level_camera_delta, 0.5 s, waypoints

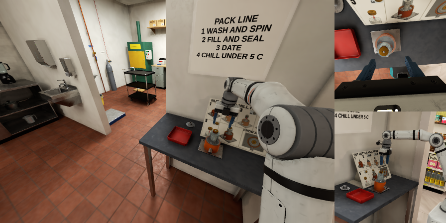R 315 382 519, 0 100 0, 88 0 -47, 72. Base. Camera 609, 0 51 86, 100 0 0

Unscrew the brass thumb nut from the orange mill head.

R500500504500500500497
